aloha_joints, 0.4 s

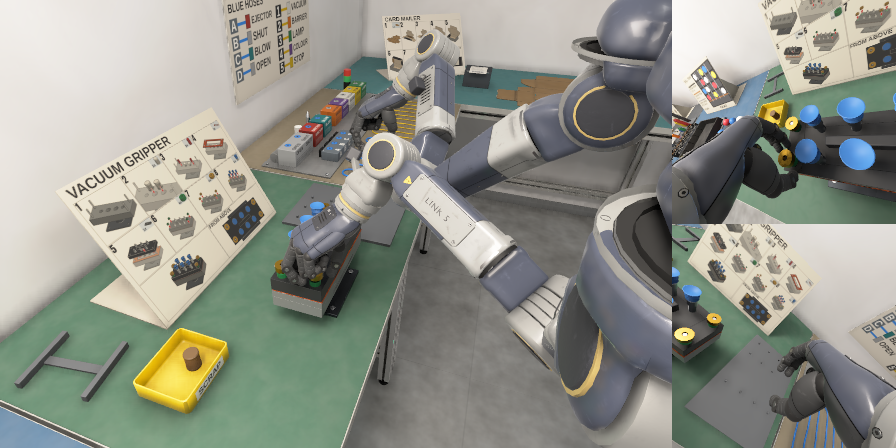R joints 14 51 47 91 -2 -112 -65, 468 -454 1003, 0 0 -100, 98 18 0, 37, tips 15 21 124, 24 73 125, 6 73 126, -10 41 66, -22 39 60. L joints -85 49 54 79 -73 -91 60, 437 -80 933, 0 0 -100, -80 -60 0, 35, tips 15 -22 124, 24 -72 126, 6 -72 125, -10 -40 66, -21 -39 60. Torso joints 616. Base. Camera 194 401 1411, 32 -75 -57, -92 -40 0
[-1.483, 0.860, 0.934, 1.379, -1.272, -1.585, 1.043, 0.37, 0.015, -0.022, 0.124, 0.024, -0.072, 0.126, 0.006, -0.072, 0.125, -0.010, -0.040, 0.066, -0.021, -0.039, 0.060, 0.237, 0.891, 0.821, 1.588, -0.036, -1.959, -1.131, 0.38, 0.015, 0.021, 0.124, 0.024, 0.073, 0.125, 0.006, 0.073, 0.126, -0.010, 0.041, 0.066, -0.022, 0.039, 0.060, 0.616, 0.000, 0.000, 0.000]

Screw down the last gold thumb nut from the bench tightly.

[-1.379, 1.016, 0.957, 1.115, -1.450, -1.769, 1.486, 0.37, 0.015, -0.022, 0.124, 0.024, -0.071, 0.125, 0.006, -0.072, 0.125, -0.010, -0.040, 0.066, -0.021, -0.039, 0.060, 0.237, 0.892, 0.821, 1.593, -0.036, -1.964, -1.130, 0.38, 0.015, 0.020, 0.124, 0.024, 0.072, 0.125, 0.006, 0.073, 0.126, -0.010, 0.041, 0.065, -0.021, 0.039, 0.060, 0.615, 0.000, 0.000, 0.000]
